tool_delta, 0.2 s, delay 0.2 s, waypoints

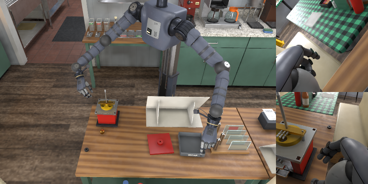R -344 1049 1198, 52 85 -7, -9 -2 -100, 41, tips 15 19 124, 24 75 125, 6 75 125, -10 40 66, -21 39 60. L 387 1032 729, 0 100 0, 38 0 93, 72, tips 15 12 123, 15 -105 123, 6 -44 74, -10 -40 66, -21 -39 60. Base. Camera 2000, 1 65 76, 100 -1 0

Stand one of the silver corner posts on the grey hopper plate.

R500500499500500500501t500500500i500501500m500501500r500500500l500500500 L494516501499499500483t500489501i500519502m500500500r500500499l500500500 B500500501
